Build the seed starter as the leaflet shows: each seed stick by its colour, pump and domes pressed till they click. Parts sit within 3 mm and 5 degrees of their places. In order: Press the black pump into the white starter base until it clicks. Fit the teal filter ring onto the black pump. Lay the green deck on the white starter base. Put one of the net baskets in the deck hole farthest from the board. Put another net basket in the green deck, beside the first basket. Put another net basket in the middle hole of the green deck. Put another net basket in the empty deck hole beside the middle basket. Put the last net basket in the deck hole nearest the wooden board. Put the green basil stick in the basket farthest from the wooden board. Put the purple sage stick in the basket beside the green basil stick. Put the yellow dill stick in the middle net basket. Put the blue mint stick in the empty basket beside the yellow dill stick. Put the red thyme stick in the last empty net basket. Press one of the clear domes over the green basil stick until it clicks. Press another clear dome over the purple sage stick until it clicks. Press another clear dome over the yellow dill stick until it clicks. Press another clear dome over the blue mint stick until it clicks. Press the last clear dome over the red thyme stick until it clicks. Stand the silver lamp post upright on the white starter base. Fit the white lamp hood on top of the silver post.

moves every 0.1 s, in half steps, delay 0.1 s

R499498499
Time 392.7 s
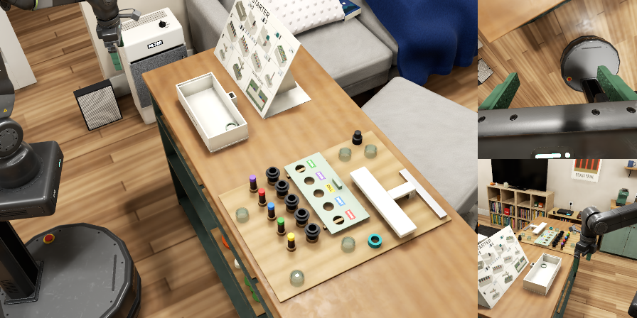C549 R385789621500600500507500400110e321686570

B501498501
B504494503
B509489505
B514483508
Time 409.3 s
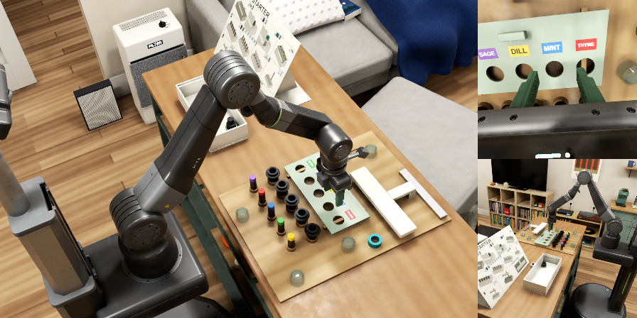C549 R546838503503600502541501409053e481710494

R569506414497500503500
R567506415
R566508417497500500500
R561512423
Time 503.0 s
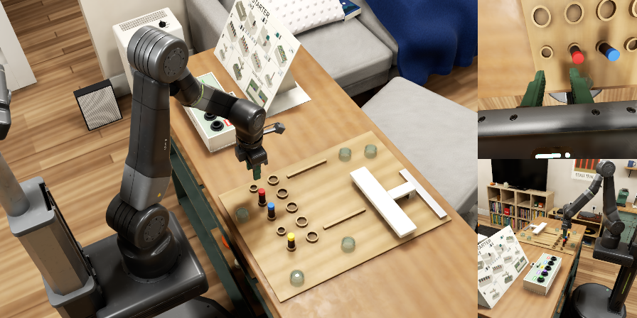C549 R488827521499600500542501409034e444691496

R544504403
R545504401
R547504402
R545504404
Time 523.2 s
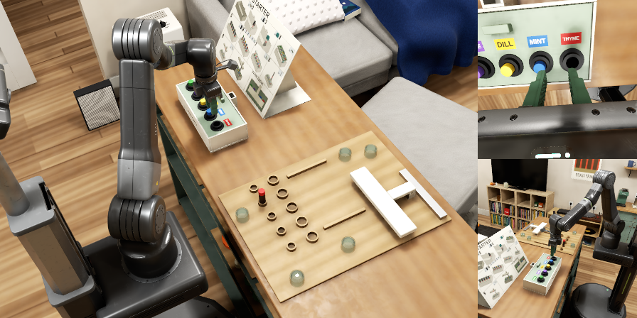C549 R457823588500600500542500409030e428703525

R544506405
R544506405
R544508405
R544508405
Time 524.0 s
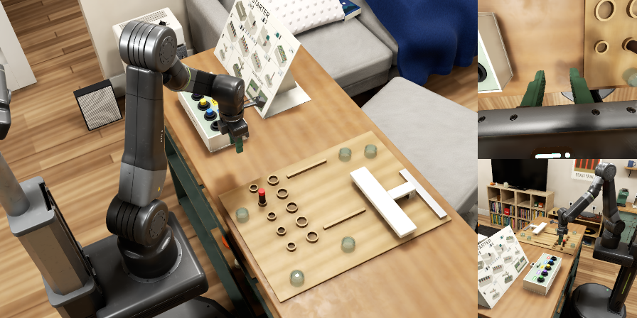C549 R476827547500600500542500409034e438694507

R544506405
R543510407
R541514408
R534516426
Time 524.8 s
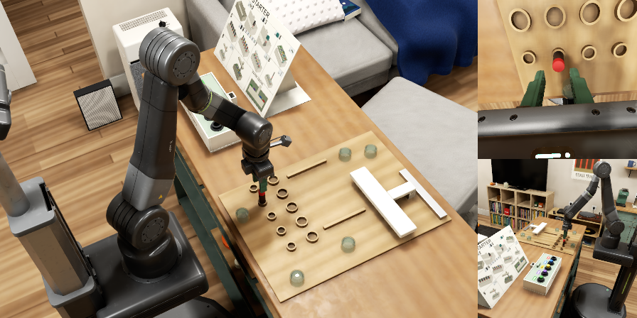C549 R491833515500600500542500409034e450693497

hold
hold
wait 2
R499498501
hold
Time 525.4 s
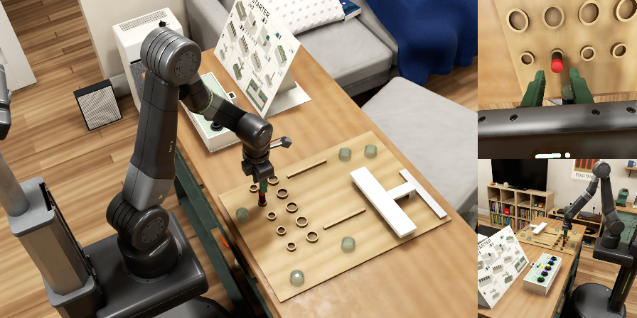C549 R491833515500600500542500409034e450693497

hold
hold
R501524499
R503546500
R503542500
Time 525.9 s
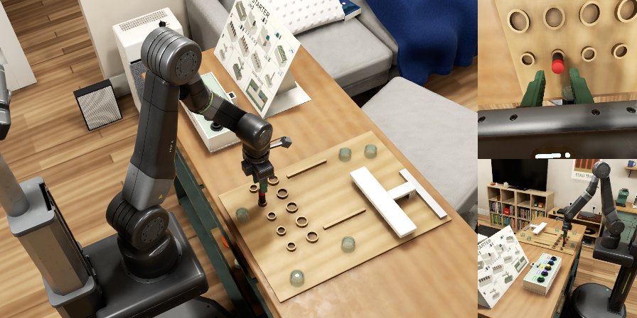C549 R492835515500600500542500409034e452694499

R501522499
R499508499
hold
hold
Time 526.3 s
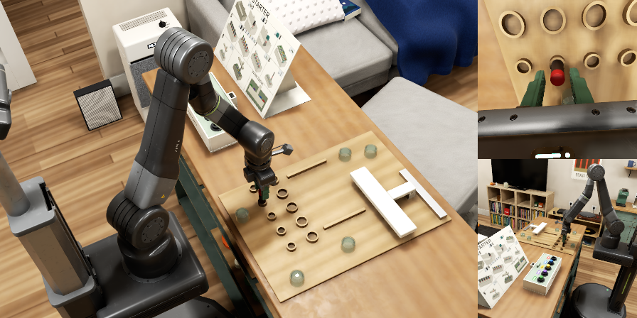C549 R492841516500600500542500409034e456698503

R499498499500502500466
hold
hold
hold
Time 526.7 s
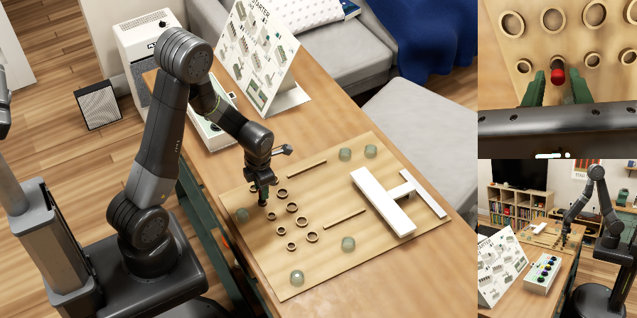C549 R492841516500600500541500409032e456698503

hold
hold
R500494497
R500472497
R497448503
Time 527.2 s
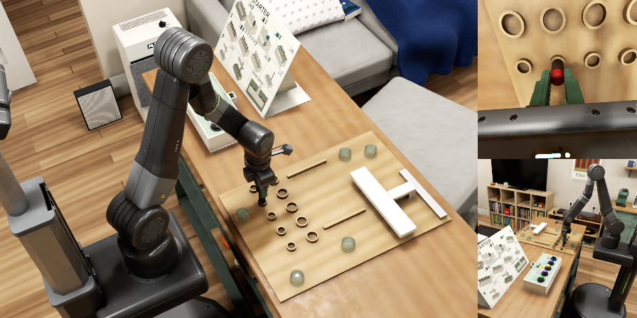C549 R492841516500600500541500409018e456698503

R485438526
R472440553
R463456572
R458472583
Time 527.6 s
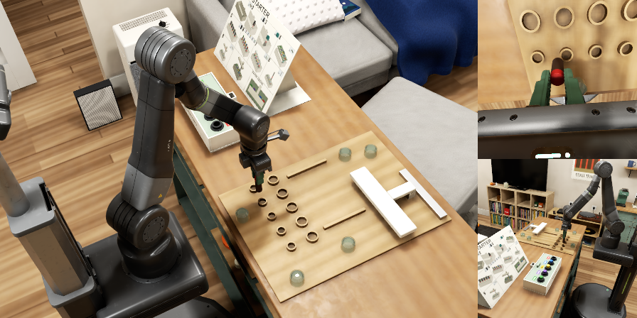C549 R489829522500600500541500409018e446692497

R454480588
R456482589
R456482589
R456484589
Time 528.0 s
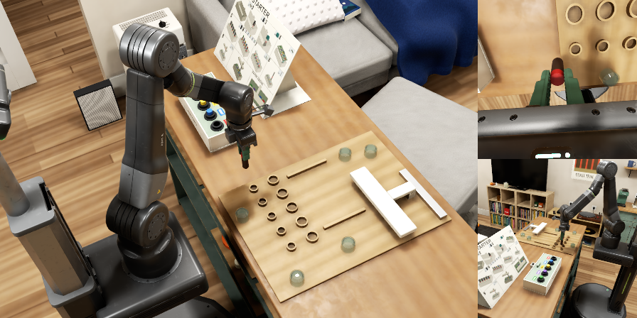C549 R480824541501600499541499409018e438692502

R454484588
R454482588
R457482588
R457484588
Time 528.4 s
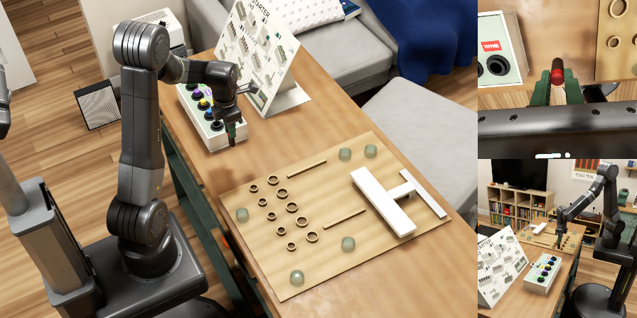C549 R470820561500600499541499409018e433694509

R455486586
R459490579
R471502557
R484512534
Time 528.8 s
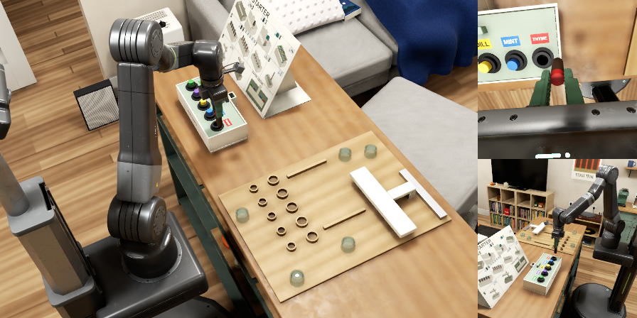C549 R460817580500600499541499409018e429698518

R492510512
hold
R500498497
hold
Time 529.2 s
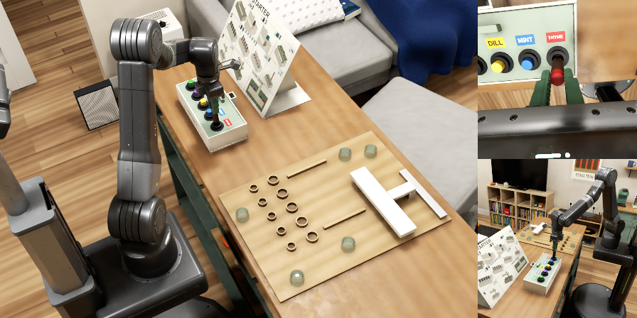C549 R458819585500600500541500409018e428700521

hold
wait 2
R501498496
hold
hold
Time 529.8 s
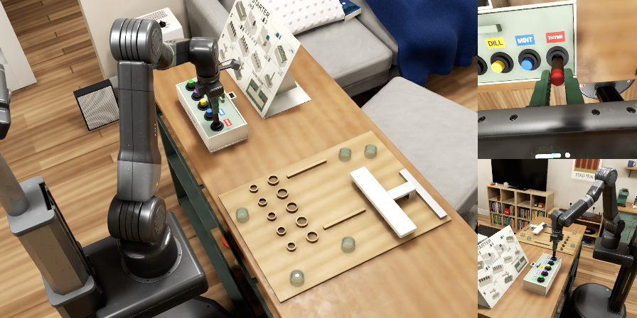C549 R458819585500600500541500409018e428700521

hold
R499506499
R499516499
R500530497
R500540497
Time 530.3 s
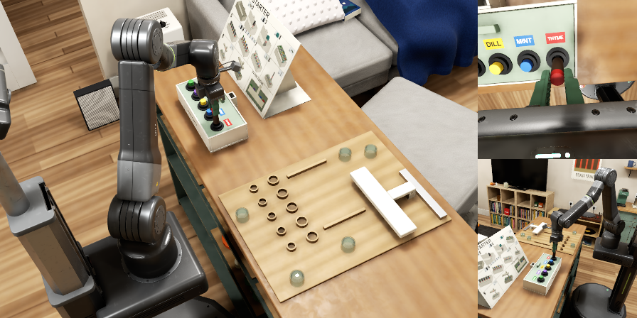C549 R458822585500600500541500409018e428701522

R500546497
R500546497
R500536497
R499524499
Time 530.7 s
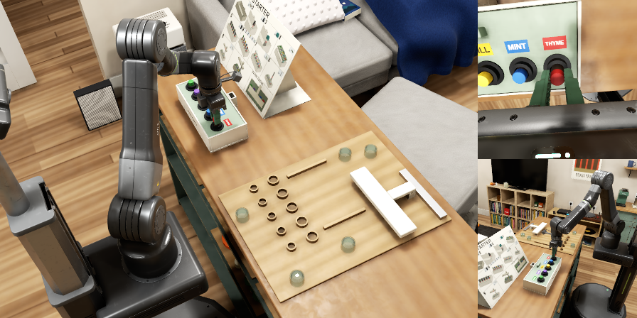C549 R458832585500600499541500409018e429705528

R500512497
hold
hold
hold
R499498499500500500514
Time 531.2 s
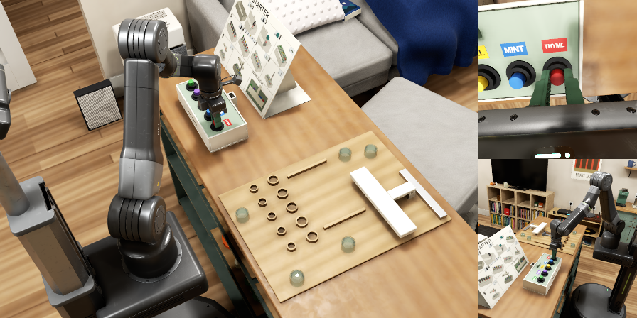C549 R458834585500600500541500409018e430706530

R499498499500500500512
hold
hold
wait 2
R500486497
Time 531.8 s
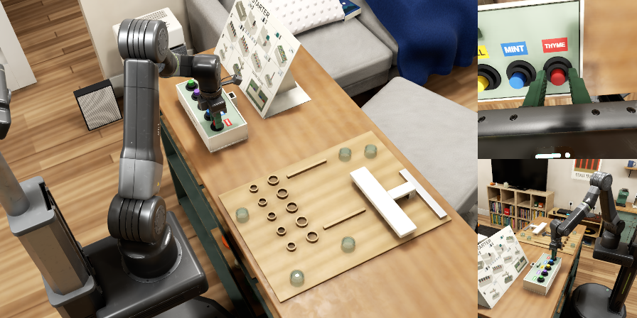C549 R458834585500600500541500409030e430706530

R500462497
R503448484501492499500
R509452457503480497500
R515470435504470496524
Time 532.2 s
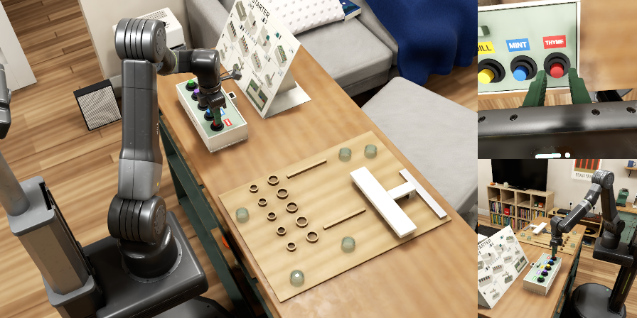C549 R458828584500600500543500410030e429703525

R516490428502466494500
R517504427502464494500
R517510427504464496500
R515510425504466496500
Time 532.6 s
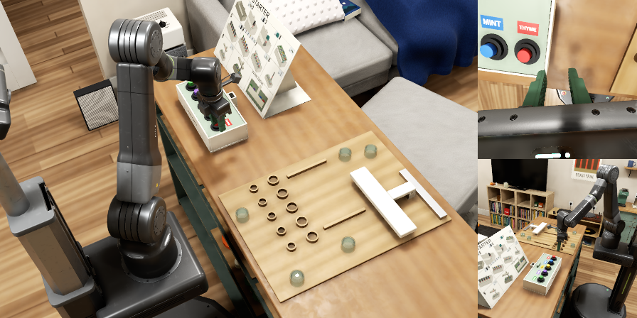C549 R461824571503600503561500421030e429696514

R517510424504466496500
R515512425504464496500
R517512427505464497500
R517512427505464497500
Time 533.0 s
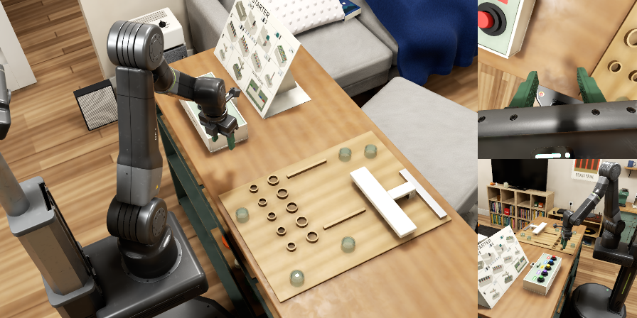C549 R465827553505600508582500443054e431692507

R515510425505464497500
R515510425505464497500
R515512425505466497500
R515512425505466497500
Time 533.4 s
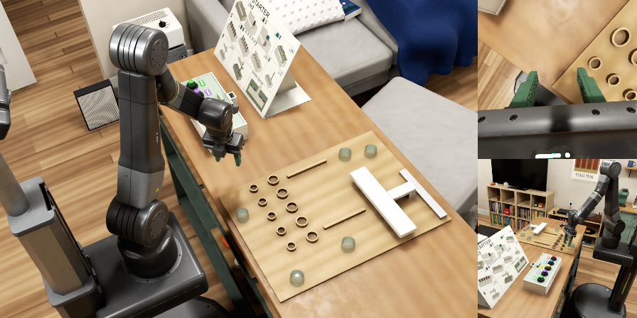C549 R469830537504599514595501468054e434690500

R514512427504464498500
R514512427506464500500
R514512427506464500500
R514514427506464500500
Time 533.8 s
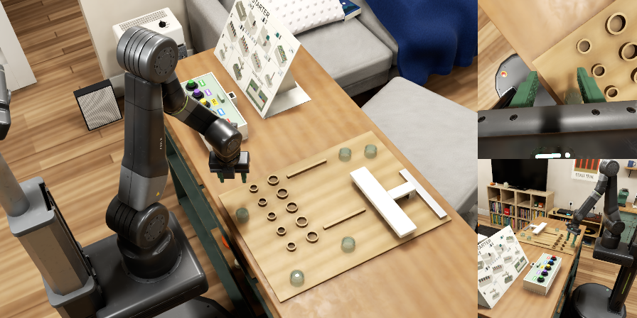C549 R472833521501598520600500494054e440689494

R514516427506464500500
R512520438503468500500
R506524460501478501500
R502520480500488500500
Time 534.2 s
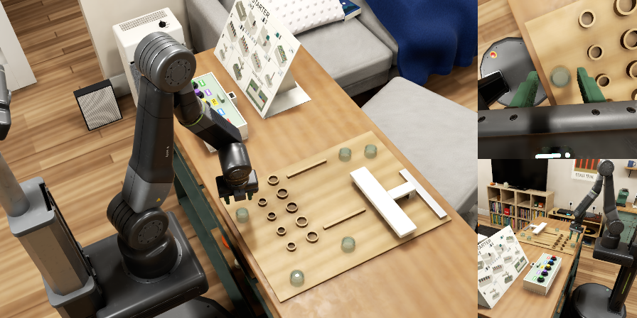C549 R475836505495597524598500520054e450690488

R500510492
hold
hold
hold
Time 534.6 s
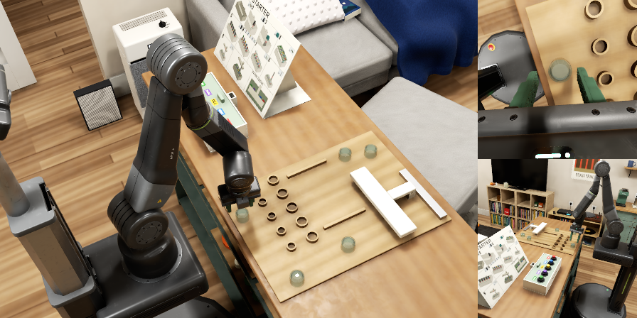C549 R476839503494597523597500525054e454692489

hold
hold
R500500500
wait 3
R501512501
R504526504
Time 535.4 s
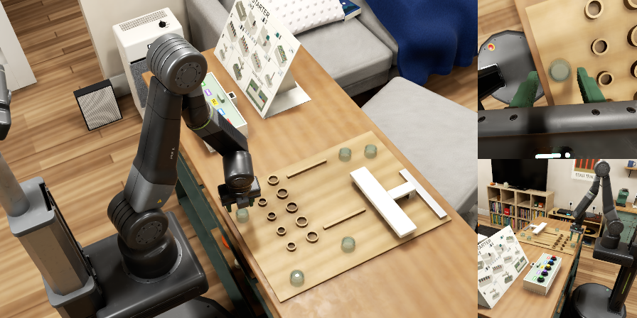C549 R476839503494597523597500525054e454692489

R504544501
R501552499
R500542500
R499522499
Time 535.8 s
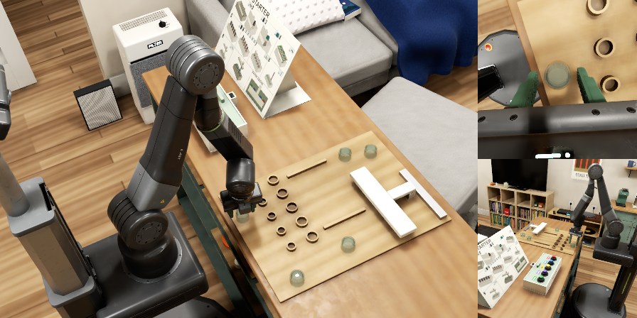C549 R477848503494597523597500525054e465699494

R497508497
hold
hold
R500498500500500500460
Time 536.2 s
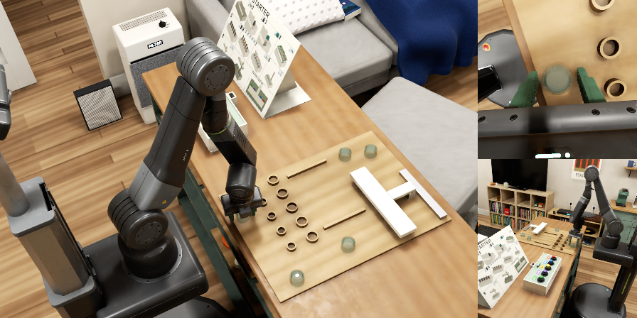C549 R477851503494597523597500525054e468701496

R500498500500500500460
R497500500500500500460
hold
R499500499500500500460
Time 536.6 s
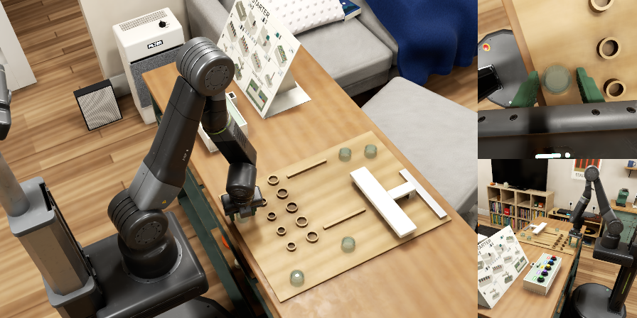C549 R477851504494597523597500525042e468701496

R499498499500500500490
R499496499500500500490
R499480499500500500490
R496462504
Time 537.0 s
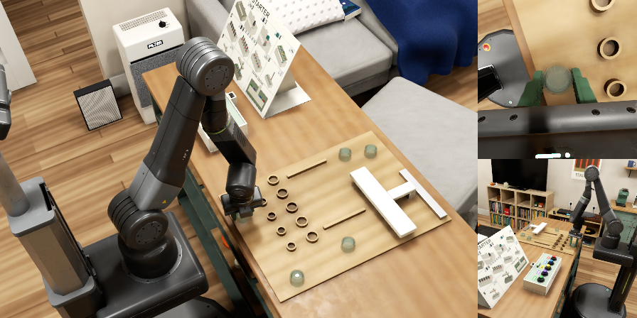C549 R476851503494597523597500525040e468701496

R483448528501502499500
R466446556501504499500
R453458576500504500500
R450474587501504501500
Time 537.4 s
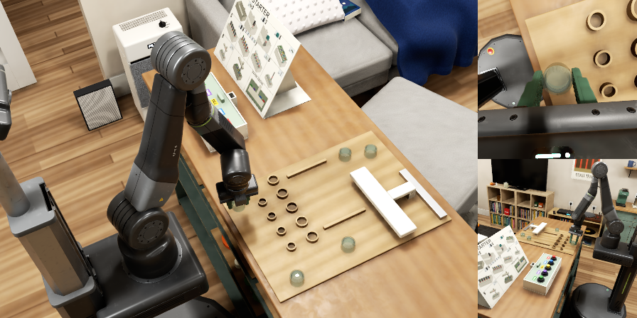C549 R473841510495597523597500523040e453693494

R449482591501506501500
R447484592501506501500
R447486592501506501500
R449486594501506501500
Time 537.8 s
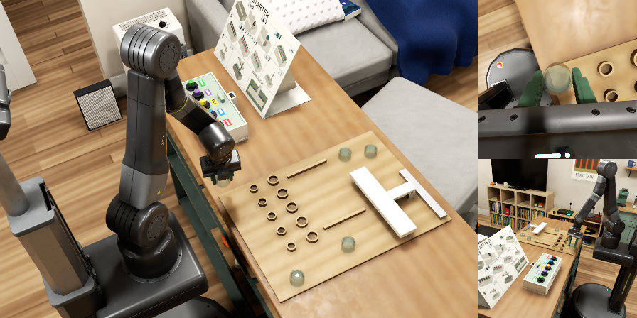C549 R462837530495597523598500520040e438691500

R452486593501506501500
R455486596503506500500
R459486597503506500500
R463486598500506500500
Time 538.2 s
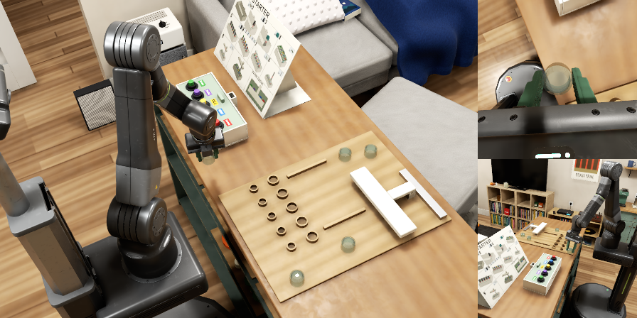C549 R451834551496597524599500515040e428692507

R468486600500506500500
R469486601501506501500
R473484599501506501500
R478484600501506501500
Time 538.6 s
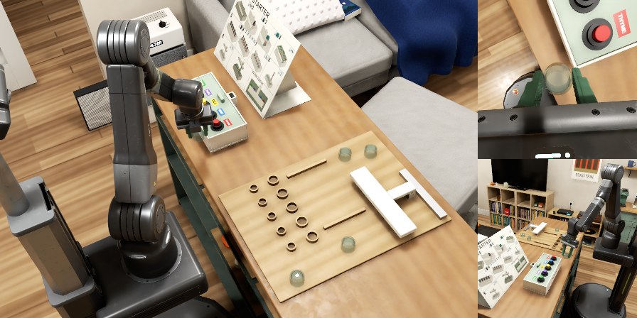C549 R443831573498597524599500511040e422695515

R482486602501506501500
R483486603500506500500
R486484603501504499500
R489484603503504500500
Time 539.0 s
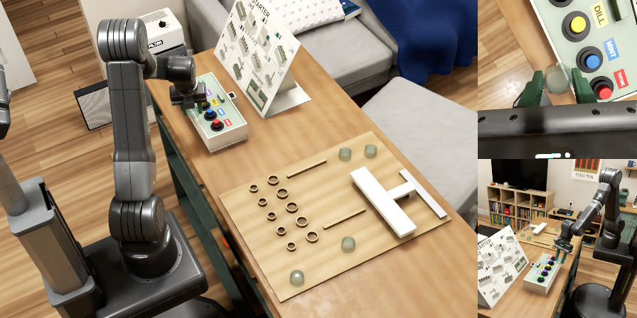C549 R439828596498597523600500506040e420701524

R492486602501506501500
R492486602501506501500
R490488601503506500500
R490492595501506499500
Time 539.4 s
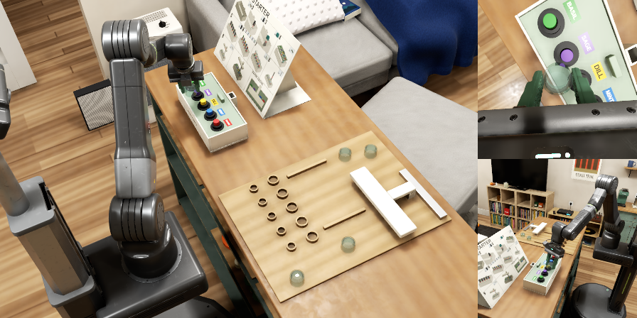C549 R437825620499597524600500502040e418710535

R493504571
R497514540
R499510516
R500500503501502501500
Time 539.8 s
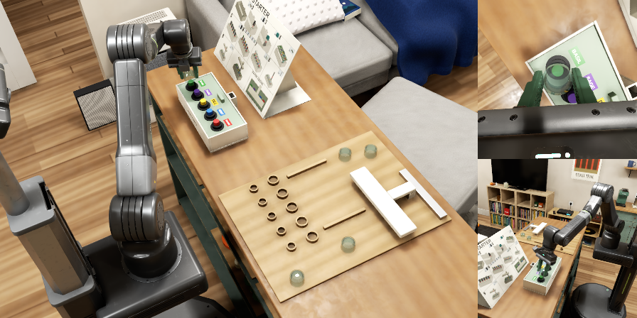C549 R435825635501597524600500499040e417720545

hold
hold
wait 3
R501498496
hold
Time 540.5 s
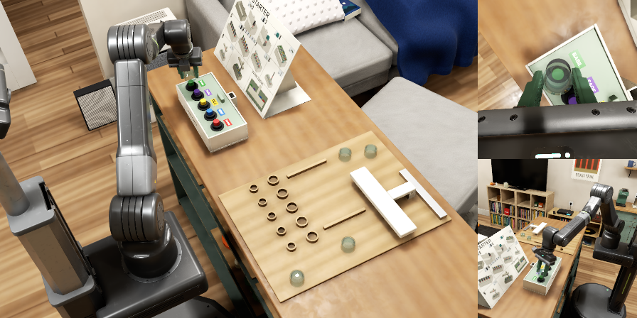C549 R435826636500597524600500498040e417720545

hold
hold
R499512499
R500526497
R500528497
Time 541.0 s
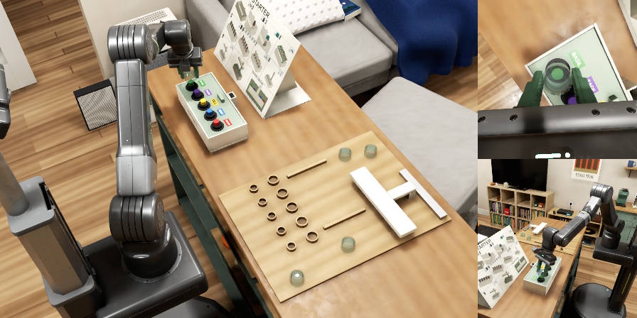C549 R435827636500597524600500498040e417721545

R500518497
R500514497
R500516497
R500516497
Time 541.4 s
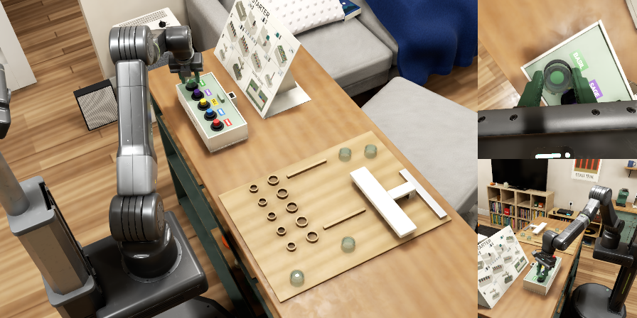C549 R435832636500597524600500498040e417723547

R499514499
hold
hold
R501498499
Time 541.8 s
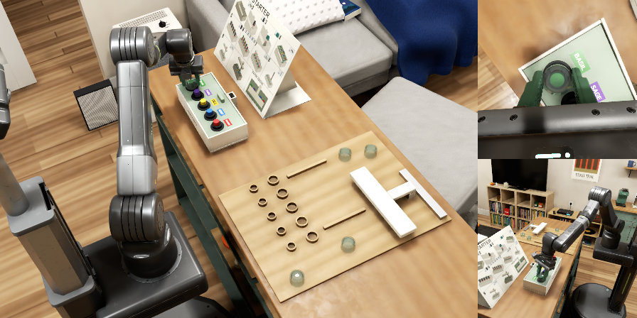C549 R435835636500597524600500498040e417724548

hold
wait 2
R499498499500500500514
R499498499500500500511
hold
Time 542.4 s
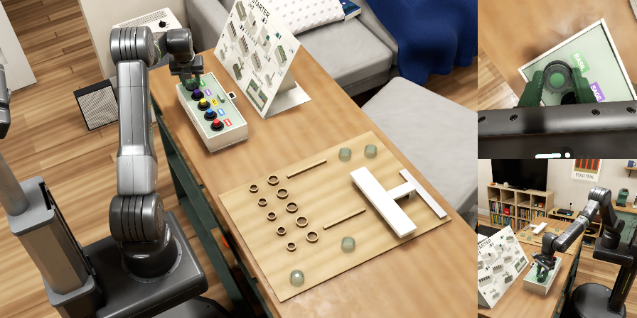C549 R435835636500597524600500498040e417724548

hold
hold
R500498497
R500496497
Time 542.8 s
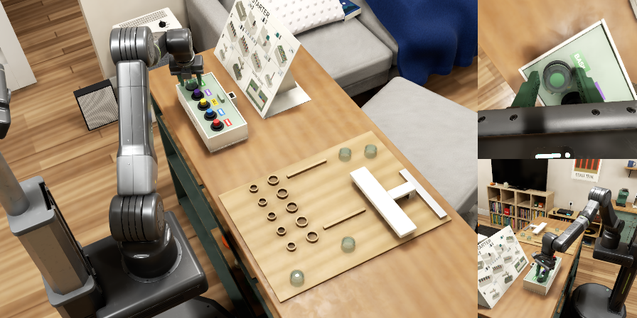C549 R435835636500597524600500498051e417724548

R500466497
R501430496
R526426480
R557448460497500500504
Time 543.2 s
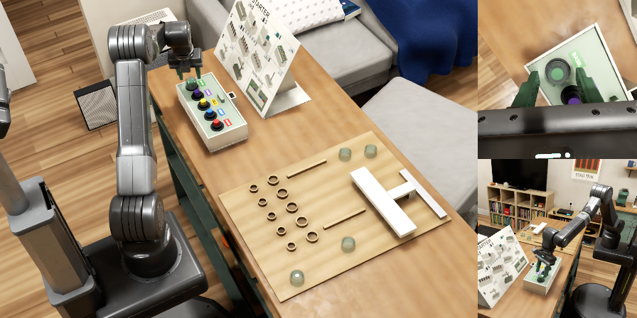C549 R436825636500597524600500499051e417721545

R579476447494500500500
R589496442494502500500
R591508439494502500500
R593512438494502500500
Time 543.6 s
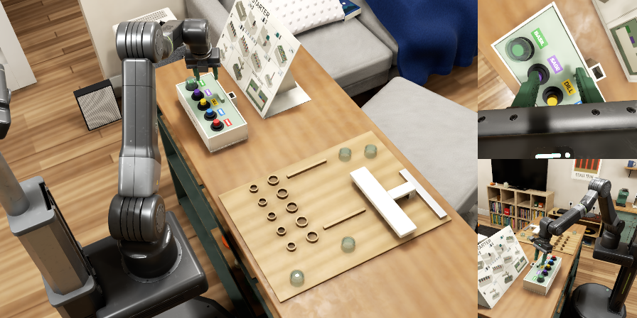C549 R454821624500598521600501498053e425714539

R593512438496502499500
R591512439494502498500
R590512438493502499500
R591512439494502500500
